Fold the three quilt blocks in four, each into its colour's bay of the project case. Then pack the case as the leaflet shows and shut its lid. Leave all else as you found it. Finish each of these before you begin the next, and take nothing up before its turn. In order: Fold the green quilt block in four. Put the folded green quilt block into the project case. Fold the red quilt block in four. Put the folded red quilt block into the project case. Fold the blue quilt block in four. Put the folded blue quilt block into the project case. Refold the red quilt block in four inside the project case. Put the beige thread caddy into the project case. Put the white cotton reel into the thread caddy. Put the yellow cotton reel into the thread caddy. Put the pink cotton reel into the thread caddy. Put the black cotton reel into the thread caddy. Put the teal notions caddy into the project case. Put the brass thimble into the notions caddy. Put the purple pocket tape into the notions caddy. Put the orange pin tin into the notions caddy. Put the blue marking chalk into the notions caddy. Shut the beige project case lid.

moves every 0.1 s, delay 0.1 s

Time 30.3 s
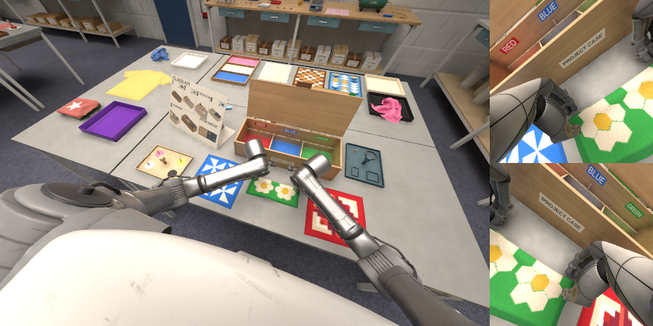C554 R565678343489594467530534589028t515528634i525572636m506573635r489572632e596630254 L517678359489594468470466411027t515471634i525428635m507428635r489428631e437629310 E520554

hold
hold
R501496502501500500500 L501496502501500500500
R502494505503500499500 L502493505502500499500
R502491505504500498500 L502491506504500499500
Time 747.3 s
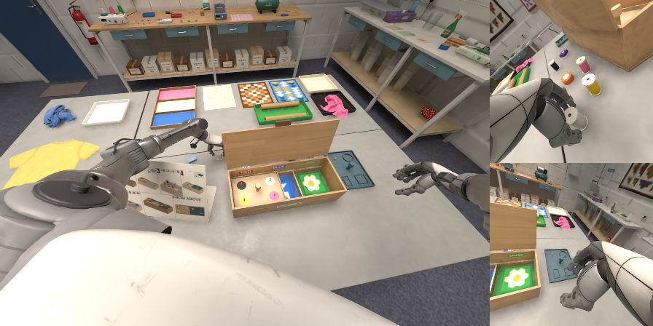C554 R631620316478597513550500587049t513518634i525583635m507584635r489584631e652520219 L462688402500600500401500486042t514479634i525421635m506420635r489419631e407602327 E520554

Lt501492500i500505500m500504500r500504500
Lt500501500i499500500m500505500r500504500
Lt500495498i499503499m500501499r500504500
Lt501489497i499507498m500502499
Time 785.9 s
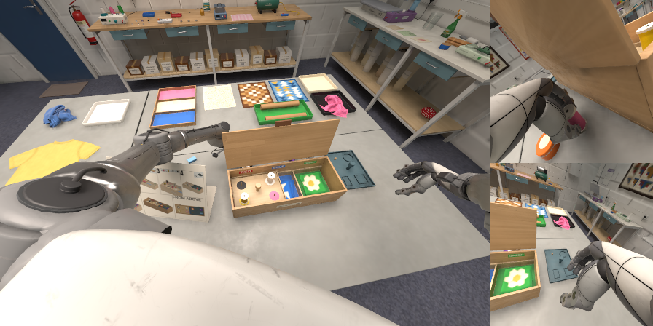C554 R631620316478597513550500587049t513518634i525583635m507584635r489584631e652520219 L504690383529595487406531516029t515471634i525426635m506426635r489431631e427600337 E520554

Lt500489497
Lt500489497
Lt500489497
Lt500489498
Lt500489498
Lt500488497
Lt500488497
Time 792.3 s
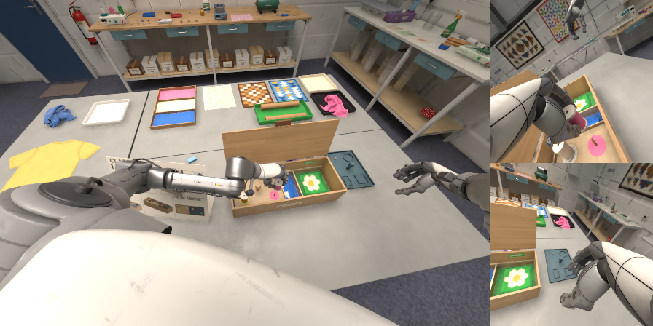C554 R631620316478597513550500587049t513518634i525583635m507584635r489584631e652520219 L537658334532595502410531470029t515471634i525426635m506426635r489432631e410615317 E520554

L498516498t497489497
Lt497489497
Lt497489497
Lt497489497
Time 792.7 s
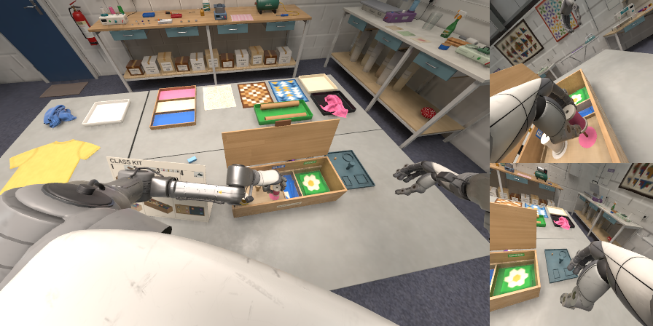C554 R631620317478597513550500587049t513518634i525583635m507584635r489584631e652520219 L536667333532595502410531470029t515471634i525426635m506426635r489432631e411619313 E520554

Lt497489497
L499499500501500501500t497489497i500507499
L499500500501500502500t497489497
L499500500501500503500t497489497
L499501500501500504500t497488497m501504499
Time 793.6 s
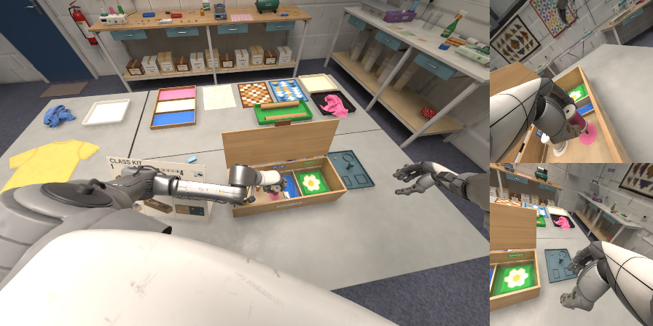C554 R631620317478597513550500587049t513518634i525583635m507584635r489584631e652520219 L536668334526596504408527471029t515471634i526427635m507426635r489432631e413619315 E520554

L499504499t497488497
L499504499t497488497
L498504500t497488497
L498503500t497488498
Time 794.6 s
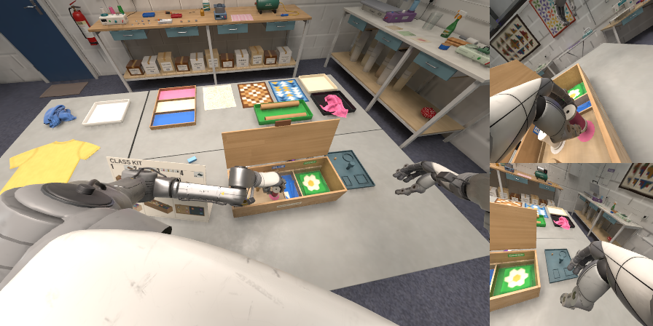C554 R631620317478597513550500587049t513518634i525583635m507584635r489584631e652520219 L536671334527596504408527471029t515471634i526427635m507427635r489432631e413620313 E520554

L499504499t497488497
L499506499t497488497
L499507499t497488497
L499507499t497488497
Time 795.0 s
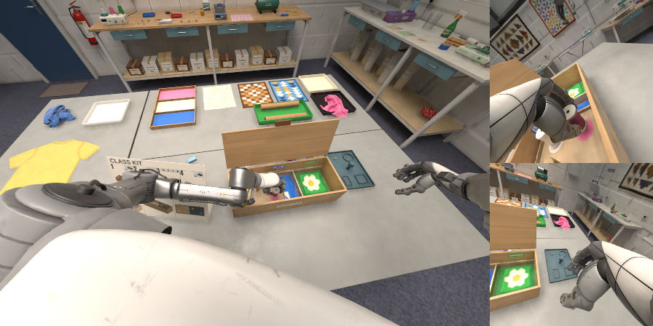C554 R631620317478597513550500587049t513518634i525583635m507584635r489584631e652520219 L536673334526596504408527471029t515471634i526427635m506427635r489432631e413620313 E520554

L498507499t498488497
L498505500t498488497
L499504500t498488497
Lt498488497
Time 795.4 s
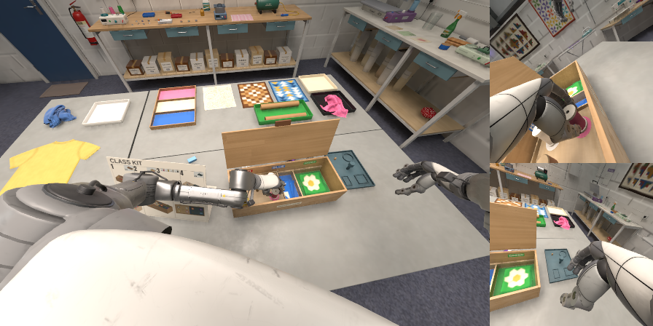C554 R631620317478597513550500587049t513518634i525583635m507584635r489584631e652520219 L536676334526596504408527471029t515471634i526427635m506427635r489432631e414622311 E520554

L499500499t498488497
Lt498488497
Lt498488497
Lt498491498i499505499m500503499
Lt499497500i500502500m500501500
Lt500501500i500499500m500499500
Lr500499500
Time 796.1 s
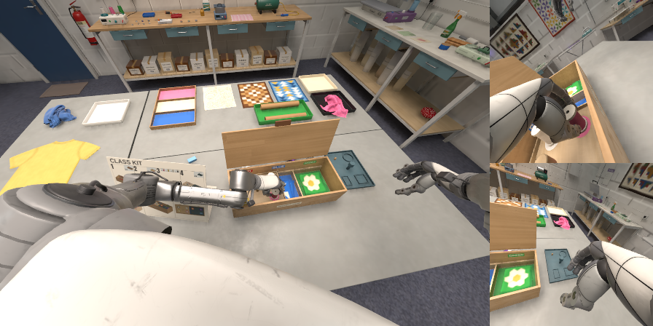C554 R631620317478597513550500587049t513518634i525583635m507584635r489584631e652520220 L536677334526596504408527471029t515472635i526426635m506426635r489432631e414622311 E520554

Li500499500m500499500r500498500
Lt500501500i500499500m500499500r500498500
Lt500503500i500497500m500497500r500496500
Lt499507500i500494500m500493500r500491500
Lt499509500i499492500m500491500r500487500
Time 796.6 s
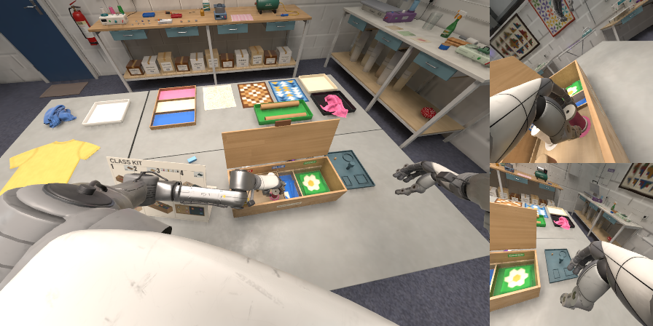C554 R631620317478597513550500587049t513518634i525583635m507584635r489584631e652520220 L536677334526596504408527471034t514474635i526424635m507424635r489429631e414622311 E520554

Lm500494500
Lt500503500m500498500
hold
hold
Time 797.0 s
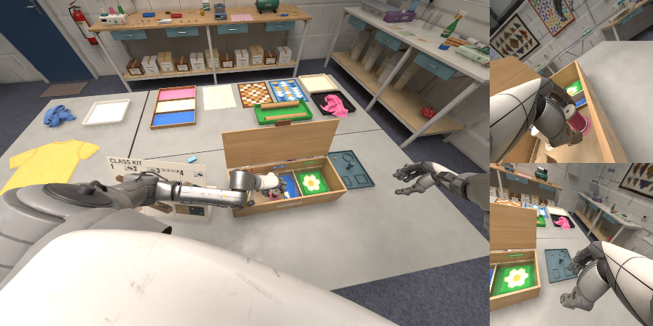C554 R631620317478597513550500587049t513518634i525583635m507584635r489584631e652520220 L536677334526596504408527471050t513482634i525416635m507416635r489416631e414622311 E520554

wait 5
L499490499
L499479499
L499471500e497486516
L499466500
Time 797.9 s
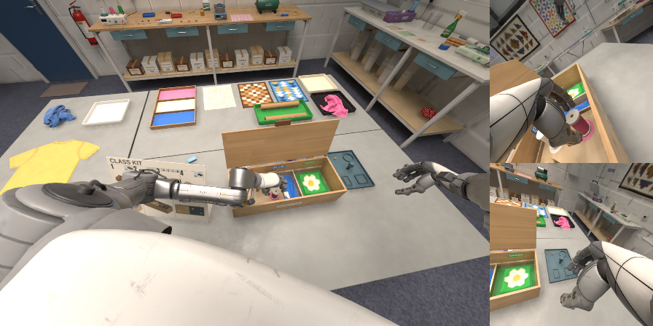C554 R631620317478597513550500587049t513518634i525583635m507584635r489584631e652520220 L536671334527596504408527471050t513482634i525416635m507416635r489416631e413621313 E520554

L497464500500499503500
L495464500500498505500
L490465499499497506500
L486467499499497507500
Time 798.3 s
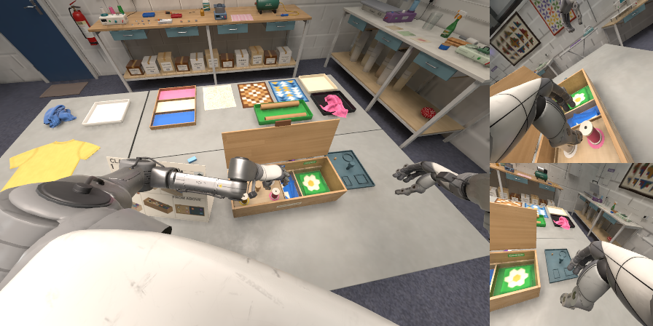C554 R631620317478597513550500587049t513518634i525583635m507584635r489584631e652520219 L535656334522597505408522469050t513482634i525416635m507416635r489416631e412614320 E520554

L485472500499498507500
L487479500500499505500
L492488500
L497496500500500501500
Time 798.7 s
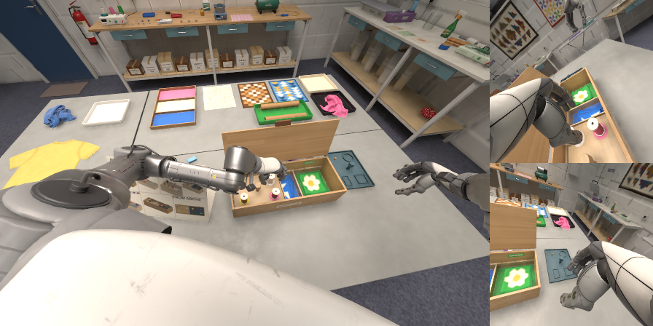C554 R631620316478597513550500587049t513518634i525583635m507584635r489584631e652520219 L529646334514599505407515466050t513482634i525416635m507416635r489416631e411606327 E520554

hold
L499500499
hold
hold
R498496499 L498497499
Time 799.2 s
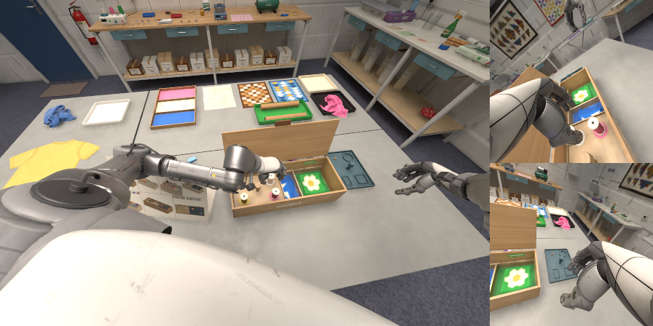C554 R631620316478597513550500587049t513518634i525583635m507584635r489584631e652520219 L529645334513599505407514466050t513482634i525416635m507416635r489416631e410605327 E520554

R498490499e500492503 L499490499e501488503
R499483499e500484504 L499483499e501481503
R499481499e500481504 L499481500e501479501
R498486499e500487504 L498487499e501486500
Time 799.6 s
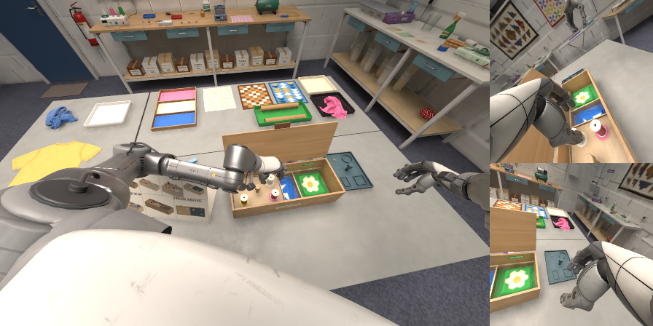C554 R631620316478597513550500587049t513518634i525583635m507584635r489584631e652521219 L529645334513599505407514466050t513482634i525416635m507416635r489416631e410605328 E520554

hold
R499498500
L499499500
hold
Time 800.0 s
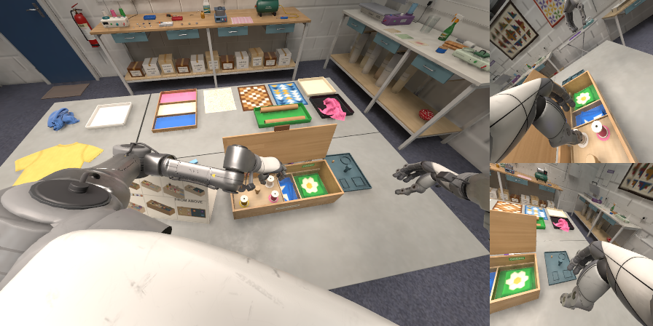C554 R631620317478597513550500587049t513518634i525583635m507584635r489584631e652520220 L529645334513599505407514466050t513482634i525416635m507416635r489416631e410605328 E520554

hold
B501499499
B504494496
R499499499 B509484491
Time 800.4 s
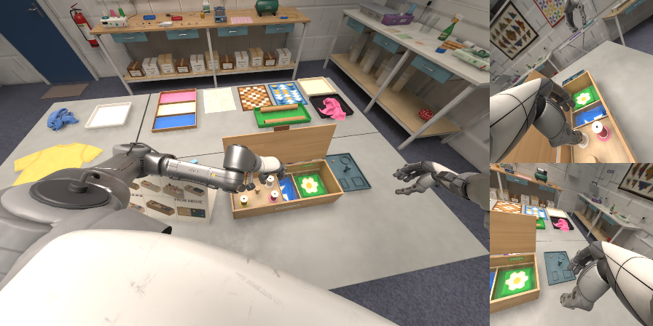C554 R631620317478597513550500587049t513518634i525583635m507584635r489584631e652520220 L529645334513599505407514466050t513482634i525416635m507416635r489416631e411605328 E520554

B515474485
B521464479
B525456473
B528449469
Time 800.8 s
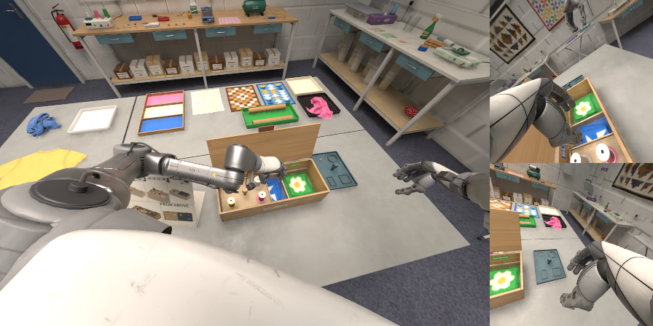C554 R632619317478597513550500587049t513518634i525583635m507584635r489584631e651520221 L530645334514599505407515466050t513482634i525416635m507416635r489416631e409605327 E520554

B531445467
B532443466
B532443466
B531445467
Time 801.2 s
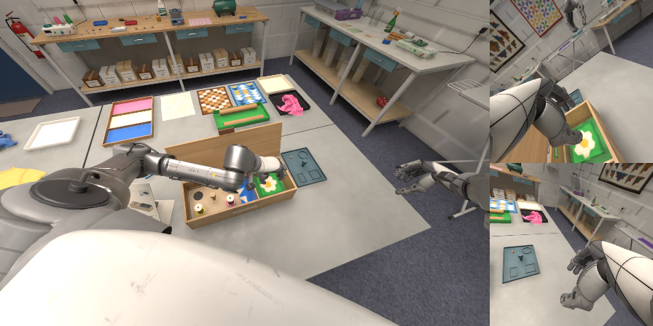C554 R631620316478597513550500587049t513518634i525583635m507584635r489584631e648520220 L529645334513599505407514466050t513482634i525416635m507416635r489416631e405605326 E520554

B528450470
B524457474
B520465479
B515475485
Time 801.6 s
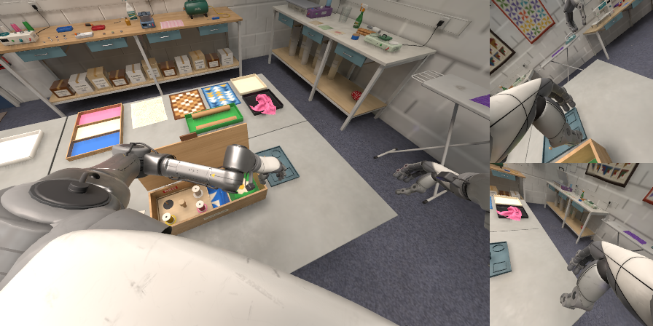C554 R630620316477597513550500587049t513518634i525583635m507584635r489584631e648520220 L528645334513599505407514466050t513482634i525416635m507416635r489416631e405605326 E520554

B509485491
hold
hold
hold
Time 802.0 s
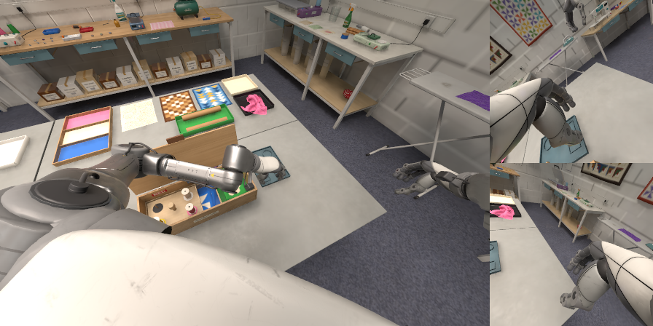C554 R629620316477597513550500587049t513518634i525583635m507584635r489584631e651520219 L528645334513599505407514466050t513482634i525416635m507416635r489416631e408604327 E520554

hold
hold
E501500
E513498
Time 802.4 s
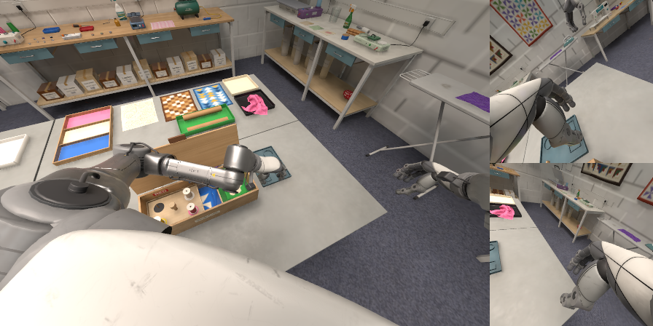C554 R631620317478597513550500587049t513518634i525583635m507584635r489584631e652520219 L529645334513599505407514466050t513482634i525416635m507416635r489416631e411605328 E520554

R497498499 E536496
E557493
E561493
E544495
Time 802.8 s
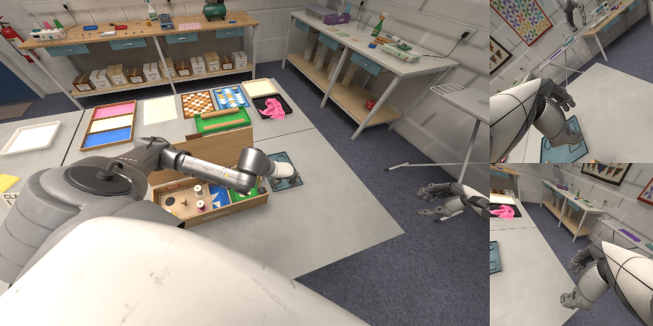C553 R642620296480597516563500578049t513518634i525583635m507584635r489584631e648520196 L544645328514599503403514481050t513482634i525416635m507416635r489416631e426605340 E529553

hold
hold
hold
hold
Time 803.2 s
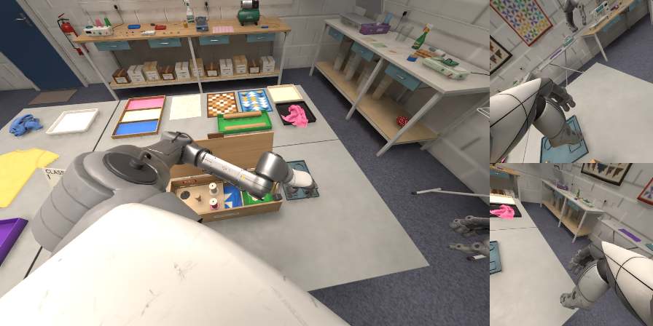C552 R648620279482597518571500570049t513518634i525583635m507584635r489584631e643520179 L555646323514599501401514492050t513482634i525416635m507416635r489416631e439605348 E536553

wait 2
L492493507t500501500m500499500r500499500
L485486515500501501500
L479481523
L476478528500501501500
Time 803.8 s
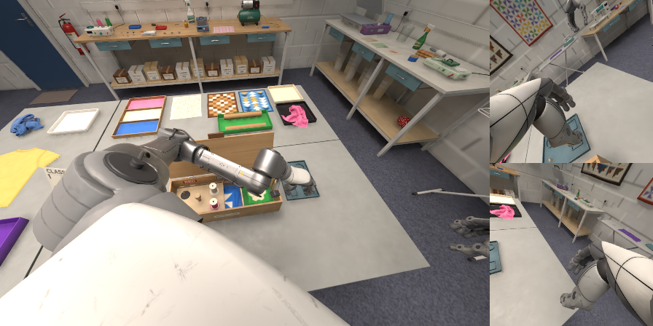C552 R648620279482597518571500570049t513518634i525583635m507584635r489584631e643520179 L552643326514599501401514492051t513483634i525416635m507415635r489415631e436601350 E536553

L474477530500501502500
L474477530
L473479529499501501500
L473480529499501502500
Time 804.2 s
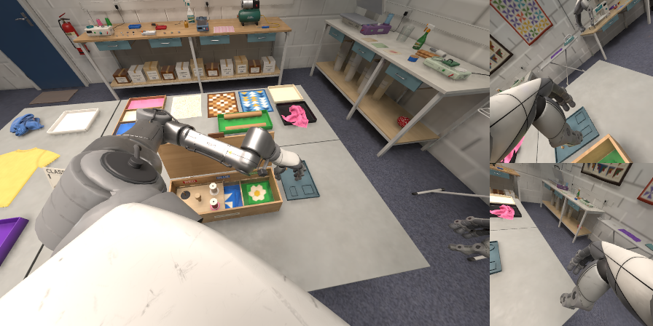C552 R648620279482597518571500570049t513518634i525583635m507584635r489584631e643520179 L542634338512599501401512494051t513483634i525416635m507415635r489415631e425585355 E536553

L473481530500501502500
L474480532500501502500
L473481532
L473483531500501502500
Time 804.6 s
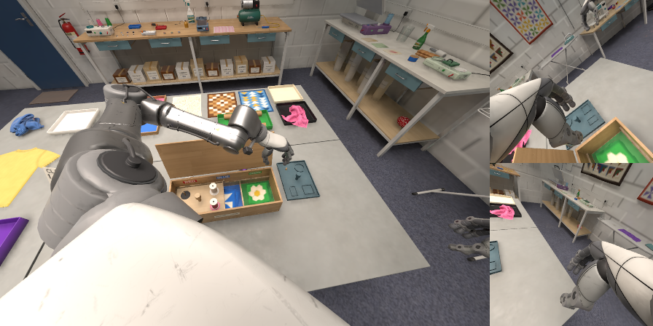C552 R648620279482597518571500570049t513518634i525583635m507584635r489584631e643520179 L531626351509600500401509495051t513483634i525416635m507415635r489415631e413566356 E536553

L473485531
L474485531500501502500
L474486531500502502500
L474486532500502503500
